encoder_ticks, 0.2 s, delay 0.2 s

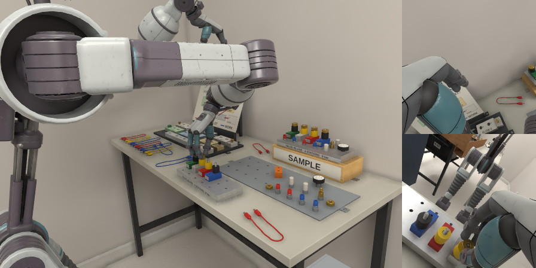R joints 101 15 -107 83 -55 91 61, 563 41 949, -6 -2 -100, -100 -3 6, 15, tips 21 40 153, 34 75 154, 8 76 154. L joints 91 35 -45 102 52 -105 45, 753 159 1325, 0 0 -100, -100 0 0, 119, tips 22 14 152, 30 -130 154, 6 -130 154. Torso joints 534. Camera -125 -869 1372, 58 76 -29, 78 -62 -7
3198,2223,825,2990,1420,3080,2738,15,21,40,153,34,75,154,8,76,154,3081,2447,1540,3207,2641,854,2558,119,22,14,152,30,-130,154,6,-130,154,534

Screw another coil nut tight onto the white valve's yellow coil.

3179,2387,852,3131,1432,2723,3179,0,22,49,151,33,72,153,9,72,152,3081,2448,1541,3207,2642,854,2558,119,22,14,152,30,-130,154,6,-130,154,534
